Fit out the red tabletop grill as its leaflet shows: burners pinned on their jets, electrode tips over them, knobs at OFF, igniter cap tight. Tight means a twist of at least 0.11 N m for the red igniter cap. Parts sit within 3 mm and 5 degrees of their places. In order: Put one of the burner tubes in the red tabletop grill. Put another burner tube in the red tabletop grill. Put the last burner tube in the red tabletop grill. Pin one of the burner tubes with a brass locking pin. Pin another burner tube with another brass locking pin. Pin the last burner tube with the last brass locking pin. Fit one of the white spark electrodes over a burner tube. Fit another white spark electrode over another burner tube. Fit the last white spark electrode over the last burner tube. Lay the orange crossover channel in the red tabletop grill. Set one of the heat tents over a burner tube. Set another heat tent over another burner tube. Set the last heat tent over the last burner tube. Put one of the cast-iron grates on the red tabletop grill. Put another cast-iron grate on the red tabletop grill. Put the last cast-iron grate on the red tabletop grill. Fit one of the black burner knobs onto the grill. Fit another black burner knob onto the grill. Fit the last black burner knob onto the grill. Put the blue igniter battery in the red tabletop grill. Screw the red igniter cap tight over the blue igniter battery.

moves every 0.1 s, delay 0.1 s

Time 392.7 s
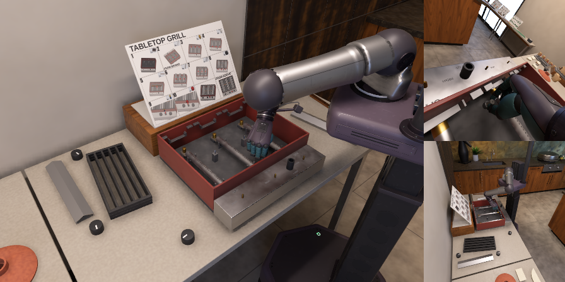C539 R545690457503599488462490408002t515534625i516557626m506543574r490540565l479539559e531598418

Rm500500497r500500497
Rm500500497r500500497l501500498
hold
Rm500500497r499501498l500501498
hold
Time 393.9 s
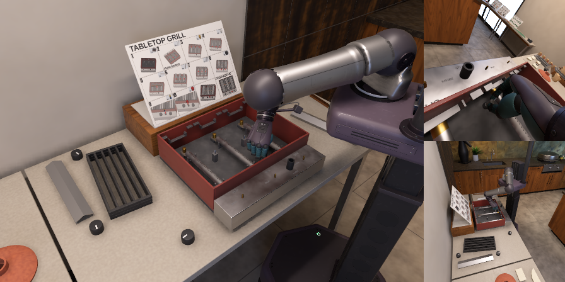C539 R545691457503599488462491408000t515535625i516557626m506544564r490542558l478541552e532598418

R500504500
R500504500
hold
hold
R500504500
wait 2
R500505500
R500506500
R501507500
R501508500
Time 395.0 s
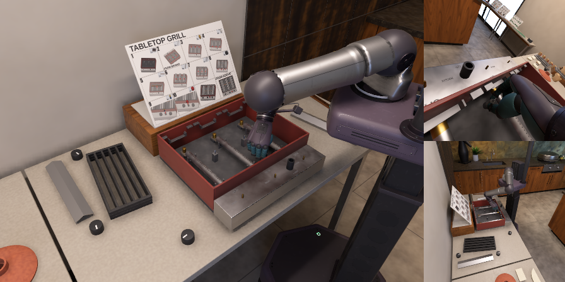C539 R545691457503599488462490408000t515535625i516556626m506545564r490543556l478541551e532599418

R501508500
R501508500
hold
hold
hold
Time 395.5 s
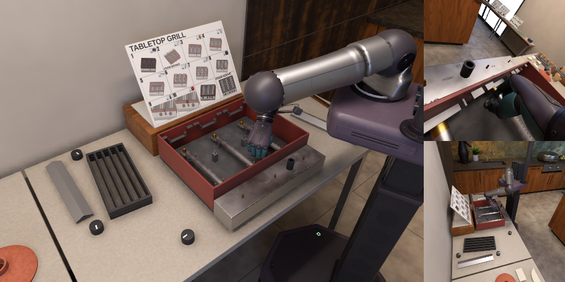C539 R545692457503599488462490408000t515535625i516556626m506545564r490543556l478541551e532599418

hold
hold
R501503500
R501502500
R501500500
R501500500
R501499500
hold
R501499500
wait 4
R501499500
R501498500
R501497501
Rt503517494i502485494m500500499l500501500
R501496501
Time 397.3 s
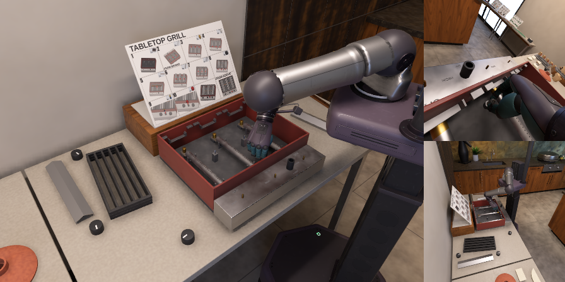C539 R545691457503599489462491408001t515535625i516556626m506545564r490543556l478541551e532598418

hold
hold
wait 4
R501501500t501515495i502486495
R501502500t501513496i502488496
R502503500t501512496i502489496
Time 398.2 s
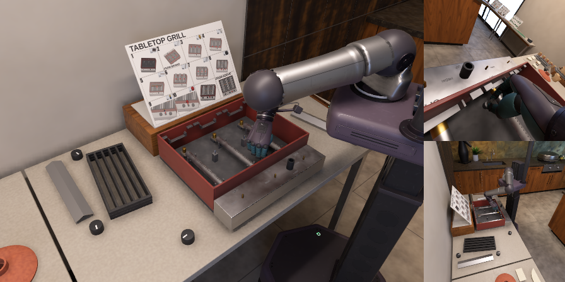C539 R545691457503599488462490408001t516535625i516557626m506545563r490543556l478542551e532598418

R502503500
R501503500t501511497i501490497
R501503500
Rt501510497
Ri501491497
